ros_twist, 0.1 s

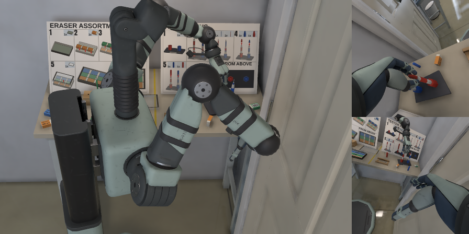R 373 -74 229, -34 24 -91, 65 76 -4, 81, tips 13 -10 103, 18 89 104, 3 89 105, -11 90 102. L 491 366 126, 2 -4 -100, -33 94 -4, 11, tips 13 -27 105, 21 -50 106, 5 -52 105, -8 -35 49. Base. Camera -111 -895 1158, 25 71 -66, 96 -29 4

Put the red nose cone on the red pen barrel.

right_twist: {linear: {x: -0.005, y: -0.002, z: 0.002}, angular: {x: 0.00, y: 0.00, z: 0.00}}
right_gripper: {position: 0.081}
right_thumb: {thumb_x: 0.000, thumb_y: 0.000, thumb_z: 0.000}
right_index: {index_x: 0.000, index_y: 0.000, index_z: 0.000}
right_middle: {middle_x: 0.000, middle_y: 0.000, middle_z: 0.000}
right_ring: {ring_x: 0.000, ring_y: 0.000, ring_z: 0.000}
left_twist: {linear: {x: 0.000, y: 0.000, z: 0.000}, angular: {x: 0.31, y: 0.26, z: 2.12}}
left_gripper: {position: 0.015}
left_thumb: {thumb_x: -0.001, thumb_y: -0.012, thumb_z: 0.001}
left_index: {index_x: -0.011, index_y: 0.008, index_z: -0.002}
left_middle: {middle_x: 0.000, middle_y: 0.011, middle_z: 0.000}
left_ring: {ring_x: 0.000, ring_y: 0.002, ring_z: 0.011}
cmd_vel: {linear: {x: 0.000, y: 0.000}, angular: {z: 0.00}}
